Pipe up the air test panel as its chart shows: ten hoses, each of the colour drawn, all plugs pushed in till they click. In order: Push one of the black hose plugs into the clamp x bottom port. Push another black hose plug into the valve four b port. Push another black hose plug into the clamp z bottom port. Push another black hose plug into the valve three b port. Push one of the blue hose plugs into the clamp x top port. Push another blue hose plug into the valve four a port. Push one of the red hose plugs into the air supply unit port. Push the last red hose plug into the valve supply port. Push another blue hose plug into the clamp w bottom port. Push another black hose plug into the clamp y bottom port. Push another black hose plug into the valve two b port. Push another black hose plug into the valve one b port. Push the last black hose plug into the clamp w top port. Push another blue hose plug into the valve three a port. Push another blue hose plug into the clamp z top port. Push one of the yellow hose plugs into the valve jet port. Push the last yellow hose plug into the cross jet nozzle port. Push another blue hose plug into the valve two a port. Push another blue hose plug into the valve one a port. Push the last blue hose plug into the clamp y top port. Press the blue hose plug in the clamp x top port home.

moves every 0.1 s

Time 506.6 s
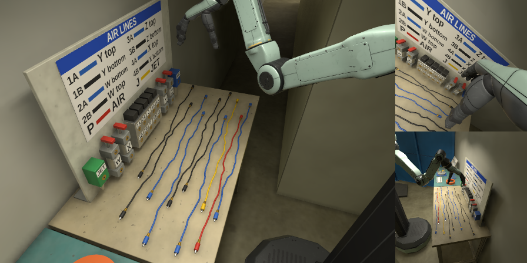C541 R504590484500600500405500530115t519487648i527625649m505626650r484626645e567597432

hold
Rm500498500
Ri497500500m500477498r500488501
Ri495500500m501448482r500451492
Ri493500499m502436455r502430465
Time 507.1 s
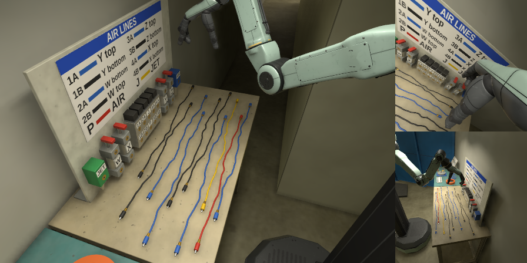C541 R504590484500600500405500530098t519487648i523624649m506584639r483591643e567597432

Rm502455450r503441438
Rm502481465r503474446
Rm501496487r501495471
Rm500498492r500500491
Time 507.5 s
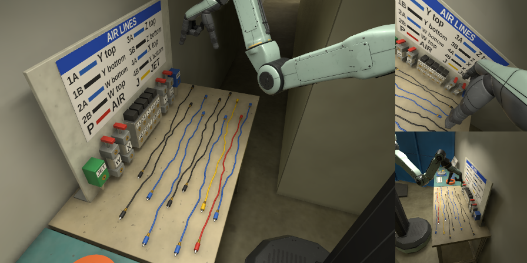C541 R504590484500600500405500530081t520487647i520621650m508553595r486548581e567597432

Ri500501500m500500494
R500503494499502500500t500503501i500497500m500500496
R500508485499506501500t500507501i500493500
R501515474498510501500t500510501i500491500
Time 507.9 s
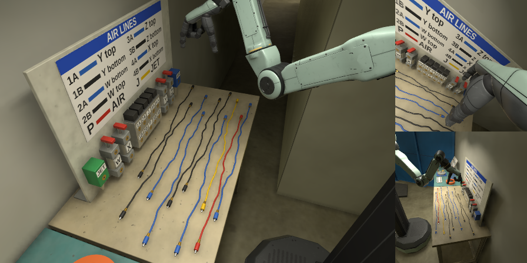C541 R505593479499600499407499536072t520492649i520615650m508553590r487548580e568600430

R501519463497513501500t500511500i500491500
R502521458497514501500t500510500i500490500
R502522458497514501500t500510500i500490498
R501522458496515502500t500510500i500489492
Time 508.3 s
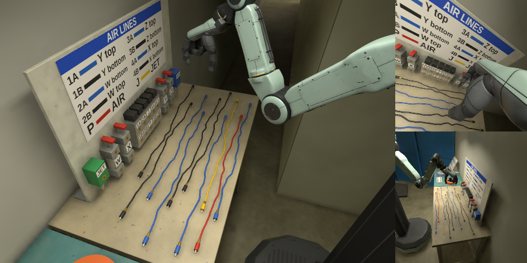C541 R505602461495600495417499556052t520505649i520601649m508553590r487548580e570613415

R500523459496515502500t500510495i501490486
R500524460497515502500t501511488i502491484
R500525460497515502500t501510484i502492489
R500524461497514502500t501507486i501491495
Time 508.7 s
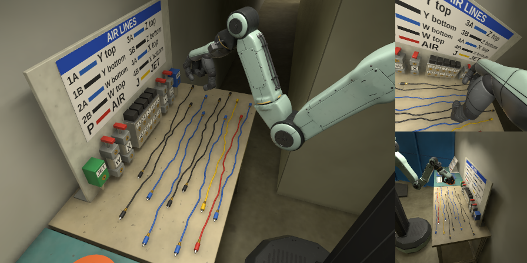C541 R505613442489599492433499574031t521520635i522588631m508553590r487548580e575624398

R500524461497514502500t501507491i501490499
R500523460498515503500t501508496i501494500
R501523460498515503500t501510498i501495499
R502520464498513503500i500496500
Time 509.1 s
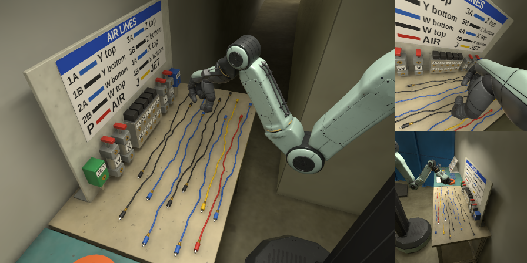C541 R505623425483598492452499587017t522530629i523580630m508553590r487548580e584631382

R503516471498510502500t500503500i500497500
R502510481499506501500t500501500
Rt500502500
R500501500t500503500
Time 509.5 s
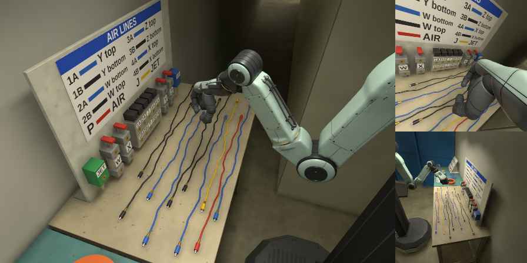C541 R506627418480598492459499591013t522533629i523578631m508553590r487548580e589633376

R500501501499500500500t500501499i500497499m500500499
Rt500503499i501494498m500500497r500501497
Rt500499500i500499500m500499500r500501500
R500497500t500501501i500502501m500500501r500500501
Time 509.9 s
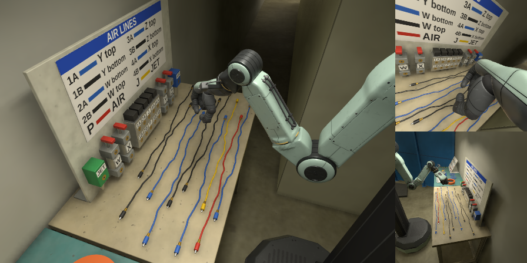C541 R506627418480598492459499591009t522535628i524575630m508552588r487549579e589633376

R500490500e499491500
R500482500t500501500e499482500
R500477500e498478501
R500476499e497479501
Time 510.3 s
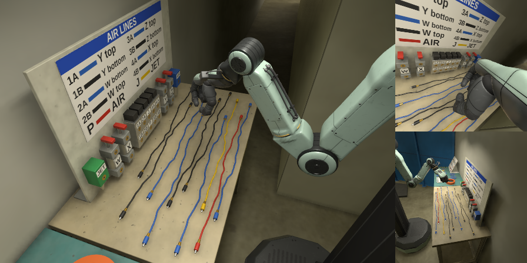C541 R506618418480598492459499591010t522536629i524577631m508552589r487548580e588627376

R500477500e497479501
R500480500e499480500
R500484500e502481499
R500490500e505484498
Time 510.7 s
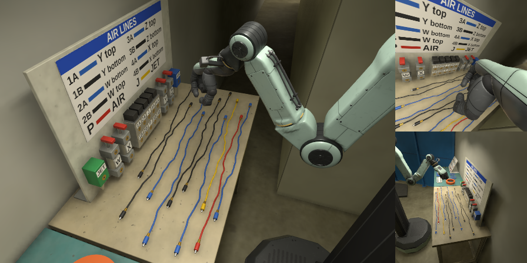C541 R506610418480598492459499591010t522536629i524577631m508552589r487548580e588618376

hold
hold
hold
hold
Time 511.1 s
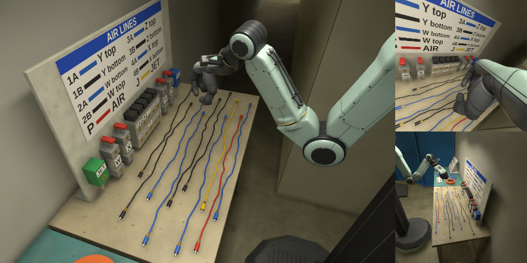C541 R506610418480598492459500591010t522536629i524577631m508552589r487548580e589616376

hold
B501500497
B502500488
B504500476
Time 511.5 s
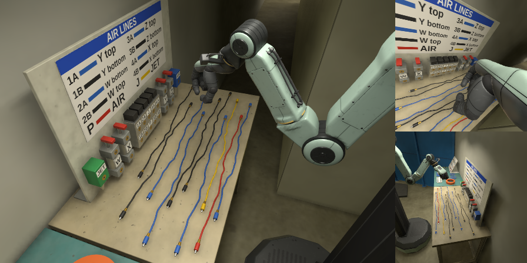C541 R507610421480598492461499592010t522536629i524577631m508552589r487548580e589616377

B506500464
R500501502 B508500455
B509500448
R501500501 B510499443
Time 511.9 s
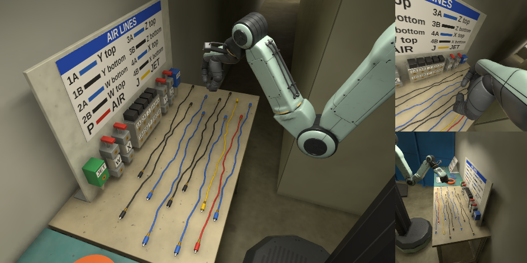C541 R514610441479598495475499597010t522536629i524577631m508552589r487548580e589616383

B511499442
B510499444
B509500448
B508500455
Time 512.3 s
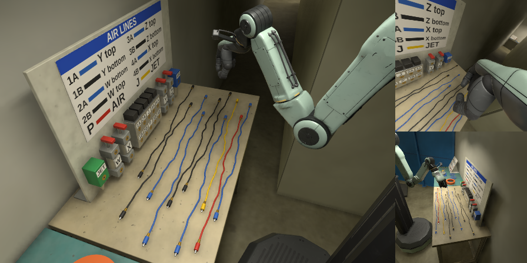C541 R525610461479598498491500600010t522536629i524577631m508552589r487548580e589616392

R500499499 B507500464
B504500476
B502500488
R499500498 B504500493
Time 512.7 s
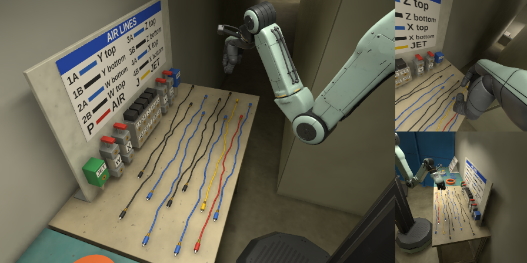C541 R530610469478598500498500600010t522536629i524577631m508552589r487548580e590616397

B512500486
B522499473
R498502504 B531499460
R499502505 B538498453
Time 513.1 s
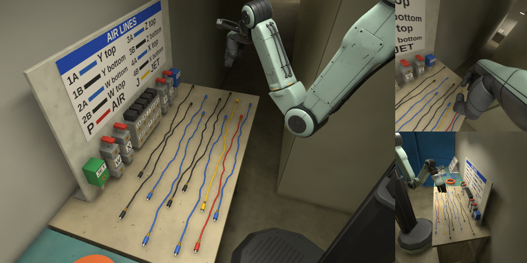C541 R532610484479598502507499600010t522536629i524577631m508552589r487548580e586616405

R500501503 B542498447
B544498445
B543498446
B539498450
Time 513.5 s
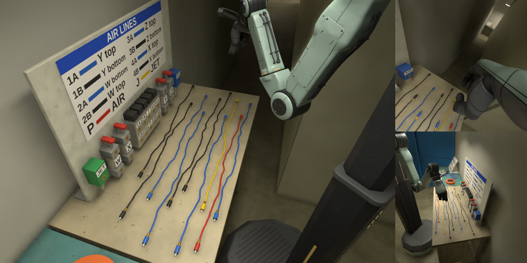C541 R539610509479598505522499598010t522536629i524577631m508552589r487548580e580616424

B533498458
B525499469
B515499482
hold
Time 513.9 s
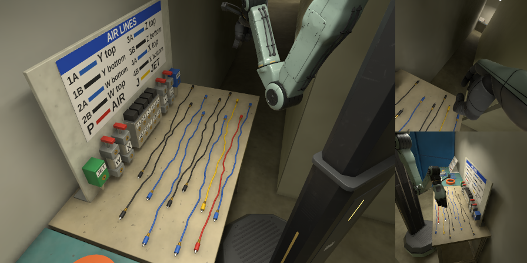C541 R546610526480598507532500595010t522536629i524577631m508552589r487548580e578616437

R500498496
hold
hold
hold
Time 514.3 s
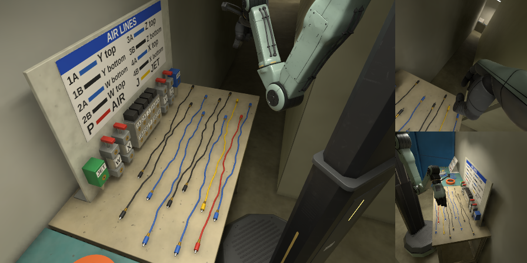C541 R546609524480598507532499595010t522536629i524577631m508552589r487548580e578616436

hold
hold
hold
hold
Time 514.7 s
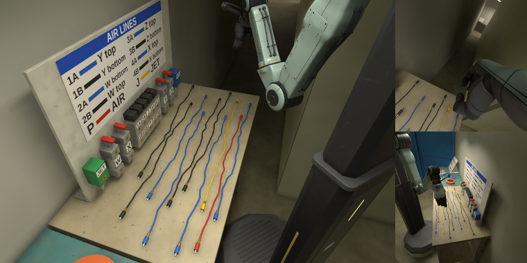C541 R546610524480598507532499595010t522536629i524577631m508552589r487548580e578616437

hold
hold
hold
R495504491
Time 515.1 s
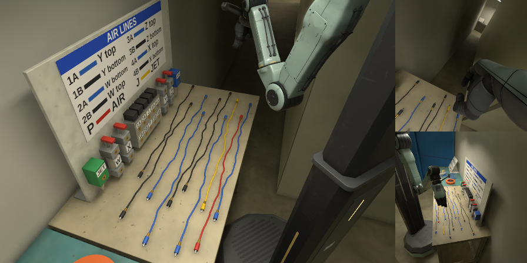C541 R546610524480598507532499595010t522536629i524577631m508552589r487548580e578616436

R488510481500500501500
R481516474
R476520469501500502500
R475522466
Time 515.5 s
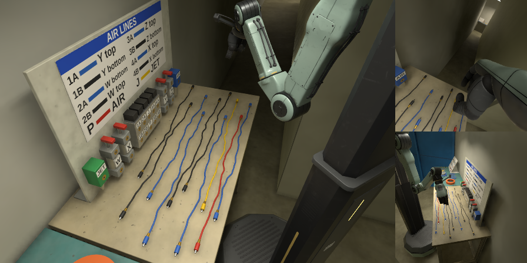C541 R537618512478597508532499595010t522536629i524577631m508552589r487548580e581618426

R475522464500500502500
R475522465500499503500
R475521465
R475521465500500502500
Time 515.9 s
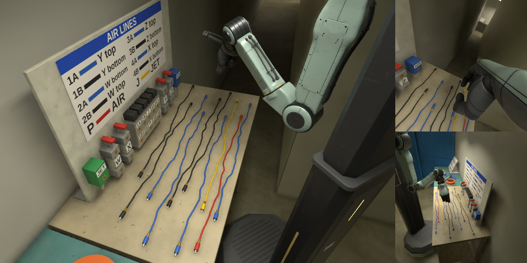C541 R526627496476597509532499595010t522536629i524577631m508552589r487548580e588620414

R474522465500500503500
R474522465
R474521463499499502500
R474523463499499503500
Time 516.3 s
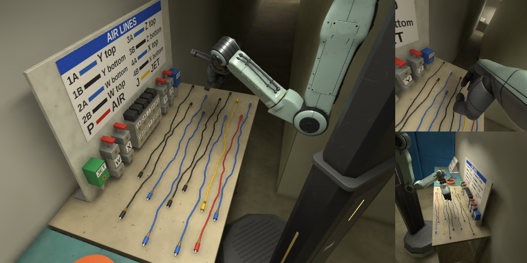C541 R514637479473596510532499595010t522536629i524577631m508552589r487548580e594619410

R474524463
R474523462499500502500
R473522462500500503500
R472521463
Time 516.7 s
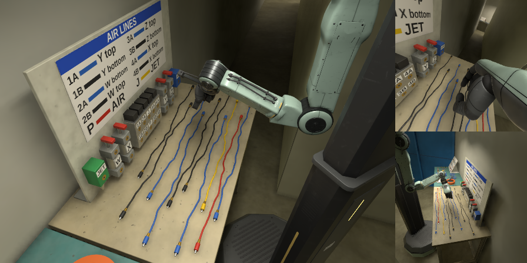C541 R502647462469595511532499595010t522536629i524577631m508552589r487548580e595619412

R472520464499499502500
R473520465499499502500
R473521466499499502500
R473521465499499502500
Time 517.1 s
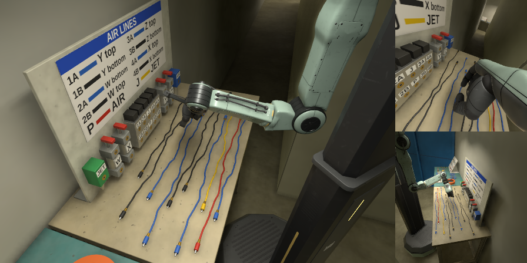C541 R490656446467594512531499595010t522536629i524577631m508552589r487548580e589620413

R474520464499500502500
R475521464499500502500
R475522463499499502500
R474522464499499502500
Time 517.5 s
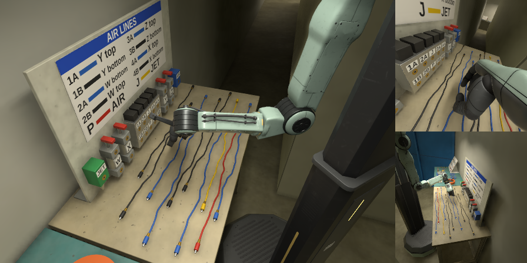C541 R479666430464592512531500595010t522536629i524577631m508552589r487548580e580619411

R472522465499500502500
R472522465499500502500
R475521466499499502500
R480517470
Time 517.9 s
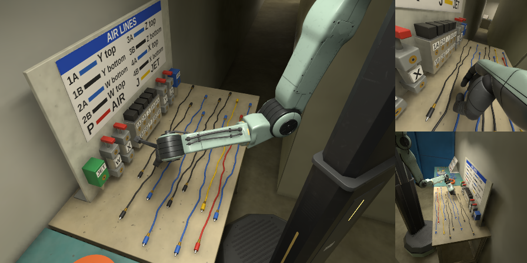C541 R468675415461591512531501595010t522536629i524577631m508552589r487548580e567617406

R485511476499499501500
R492505486
hold
hold
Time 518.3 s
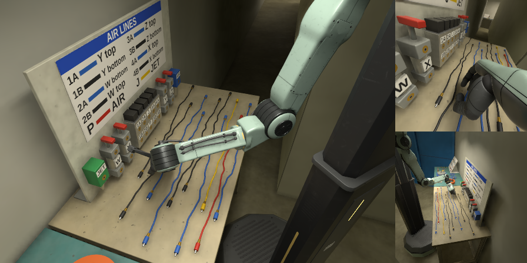C541 R465677409461591512531501595010t522536629i524577631m508552589r487548580e562615402

R500500501
R500500501500500500500
R500500500
hold
